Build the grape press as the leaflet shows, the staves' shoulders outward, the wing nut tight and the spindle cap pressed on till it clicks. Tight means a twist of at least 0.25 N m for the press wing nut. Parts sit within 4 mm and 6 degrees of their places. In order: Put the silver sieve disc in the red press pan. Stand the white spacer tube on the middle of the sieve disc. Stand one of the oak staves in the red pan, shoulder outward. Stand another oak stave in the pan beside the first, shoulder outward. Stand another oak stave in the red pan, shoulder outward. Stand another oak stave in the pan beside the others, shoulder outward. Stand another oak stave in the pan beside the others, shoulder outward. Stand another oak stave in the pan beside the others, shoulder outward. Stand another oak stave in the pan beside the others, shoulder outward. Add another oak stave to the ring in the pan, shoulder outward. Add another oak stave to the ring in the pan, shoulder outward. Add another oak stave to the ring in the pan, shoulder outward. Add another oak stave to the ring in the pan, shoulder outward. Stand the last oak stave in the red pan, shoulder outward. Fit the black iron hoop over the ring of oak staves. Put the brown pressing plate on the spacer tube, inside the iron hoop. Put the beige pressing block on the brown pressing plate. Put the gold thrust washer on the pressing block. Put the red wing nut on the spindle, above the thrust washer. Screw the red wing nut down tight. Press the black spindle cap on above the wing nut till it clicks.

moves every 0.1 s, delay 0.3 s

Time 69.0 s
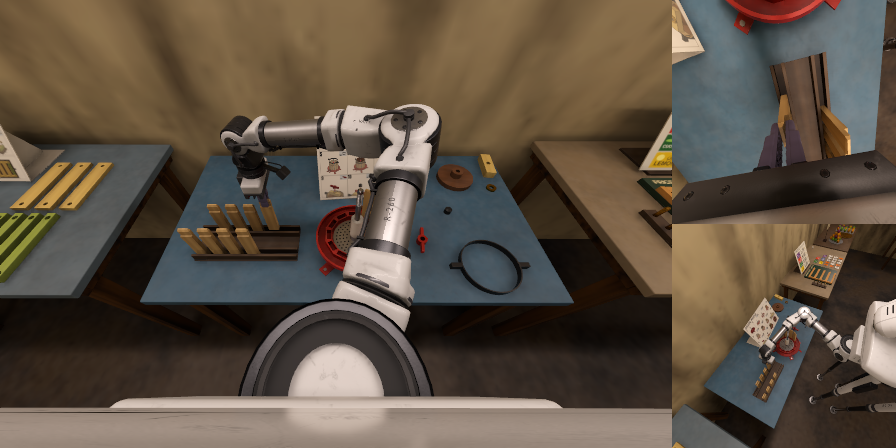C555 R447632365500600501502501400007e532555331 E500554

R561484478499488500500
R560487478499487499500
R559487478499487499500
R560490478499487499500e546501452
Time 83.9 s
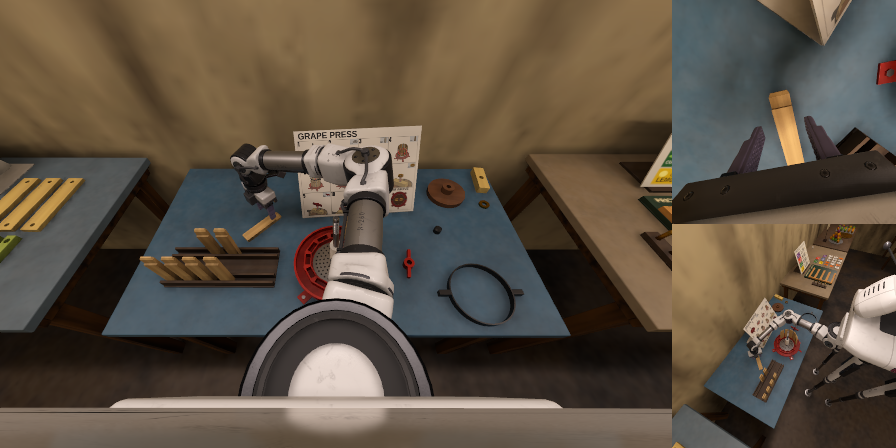C555 R438663378500600500573500432056e515581338 E500554

R500519501
R501525501499500501500
R502522501
R502517501
R501512500
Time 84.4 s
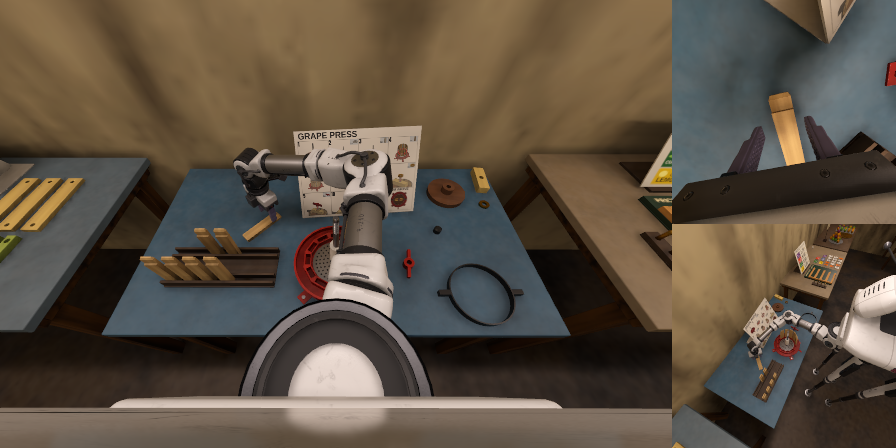C555 R438669379499600500574501432056e515584338 E500554

R501507500
hold
hold
R500499500501500500460
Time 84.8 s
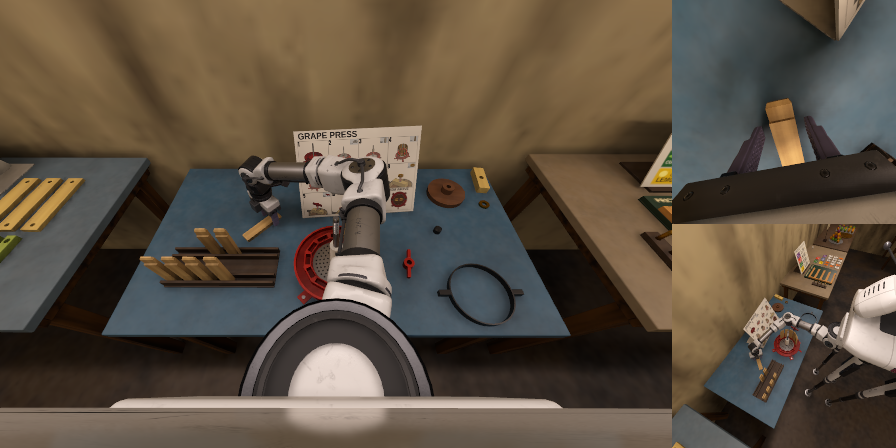C555 R439675379499600499574500432056e514587337 E500554

R500499500501500500460
R500500500500500500460
hold
hold
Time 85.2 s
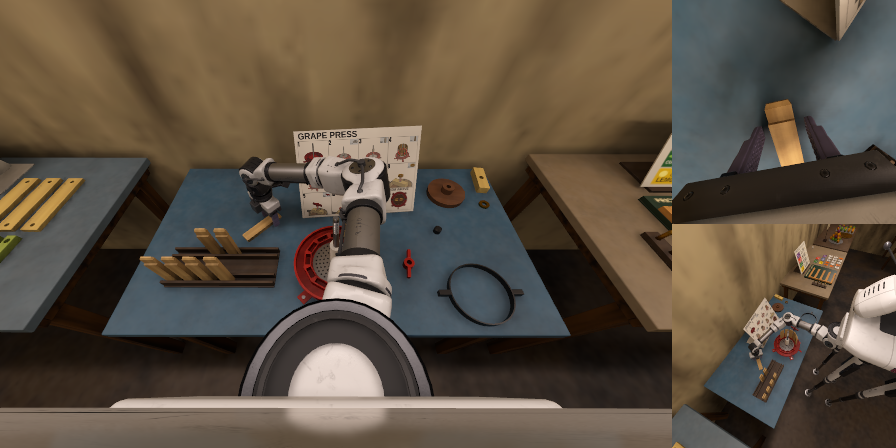C555 R439675379499600500573501432056e515587337 E500554

R500500500500500500460
R500500500500500500466
hold
hold
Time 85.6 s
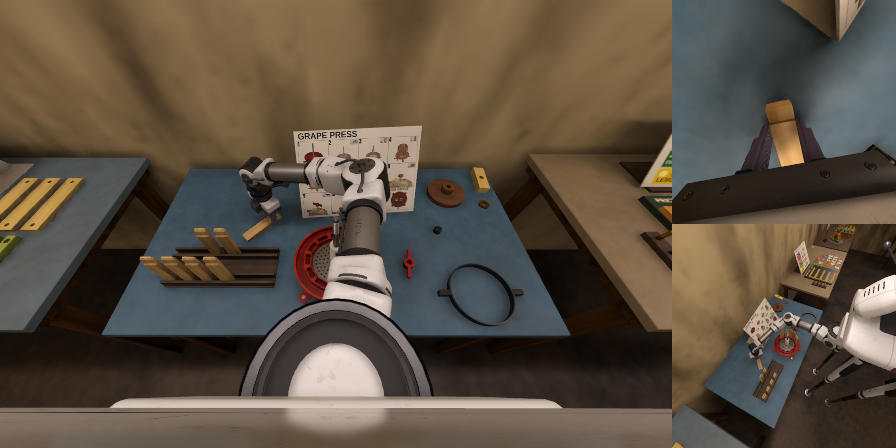C555 R439675379499600500574501432033e515587337 E500554

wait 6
R499500500
hold
hold
hold
R500485499
R500469500501499499500
R509452503506493496500
R520447506510487492500
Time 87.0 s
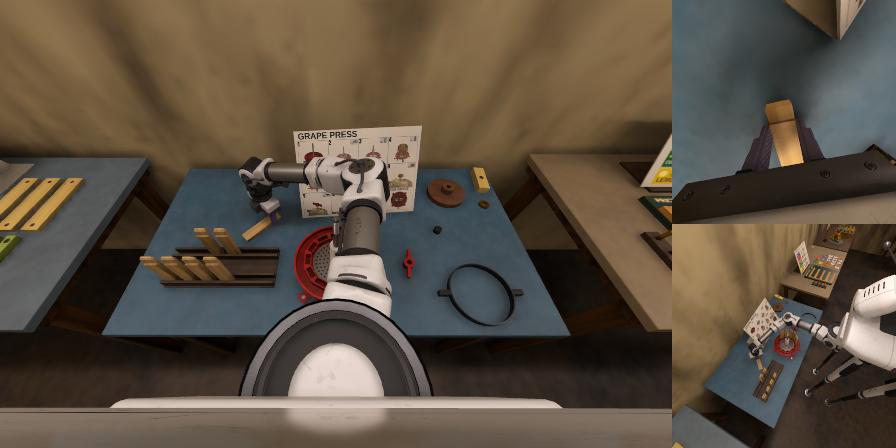C555 R439673379499600500574501432033e515586337 E500554

R536449512515482489500
R548457516517479488500
R560469520520477489500
R566477523522476490500
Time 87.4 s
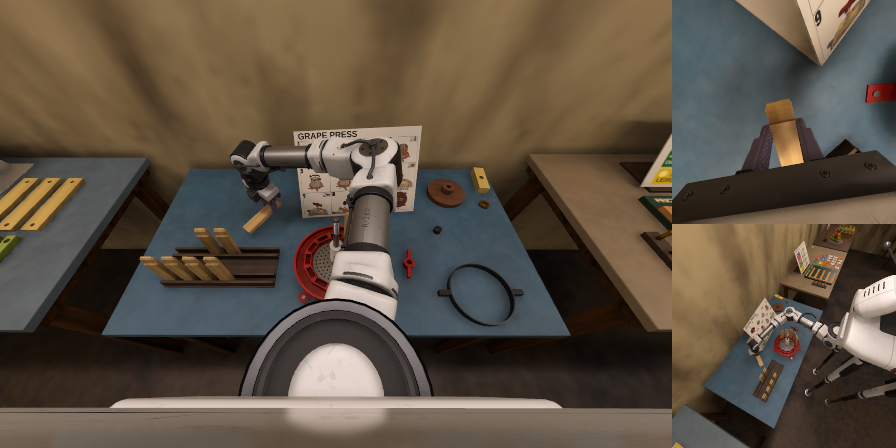C555 R446653381507599513583502444033e521571337 E500554

R568483523524475492500
R567486521525474494500
R566487516526474496500
R565487510526474499500
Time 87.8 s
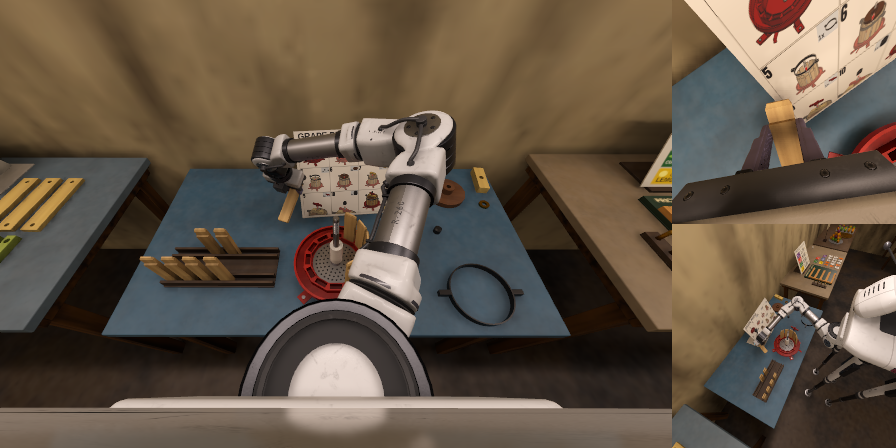C555 R471643390510589545597501475033e541557327 E500554

R564486501526474501500
R561485493526473504500
R555486485524475506500e563561401
R550486480522477507500
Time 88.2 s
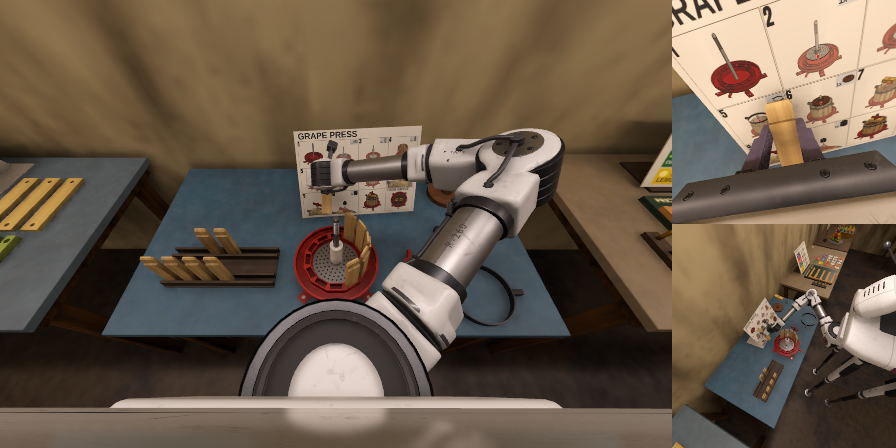C555 R497638394491567574599501512033e568557304 E500554

R549486476521479509500
R551486470520478510500
R552489465520478512500e506507446
R552494462518478513500e503488470
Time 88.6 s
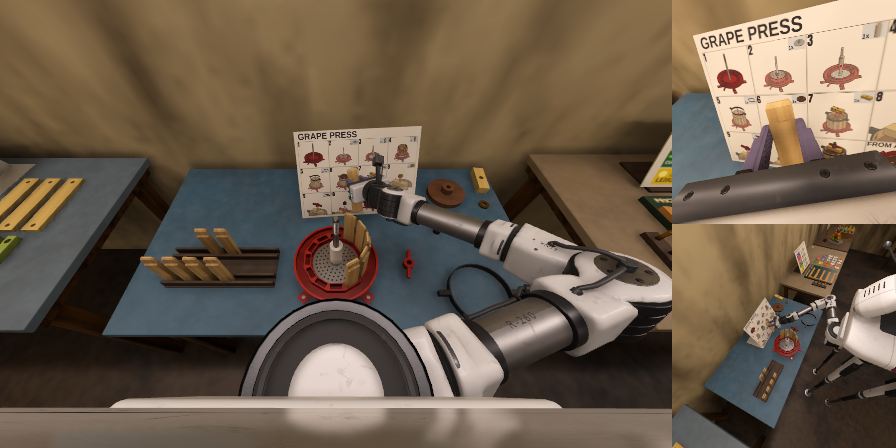C555 R518632387460540582590501544033e588579267 E500554

R551502464516481514500e501485494
R545517468512484511500e499497509
R534528476509489509500e499515514
R521537487505494505500e498527514
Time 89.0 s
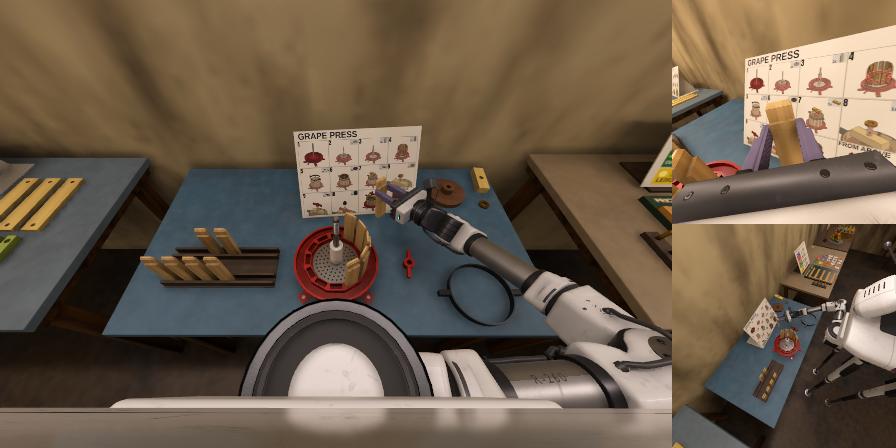C555 R538630371433512573573500568033e589577251 E500554

R510534496501498502500e497526509
R504518501e498512506
hold
hold
